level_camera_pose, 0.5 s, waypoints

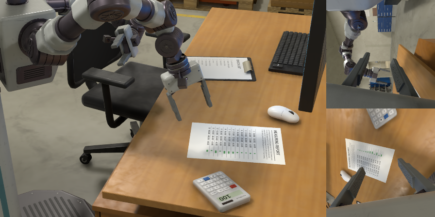R 90 760 1324, 32 95 -4, -91 29 -30, 90. L -155 705 1598, -22 3 -98, 28 96 -3, 56. Camera 913, 0 50 87, 100 0 0
R523690581532595496409529470090 L461676650478503402528596497056

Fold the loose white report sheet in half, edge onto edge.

R524695585540592495426529439090 L466678653499476403471593477056
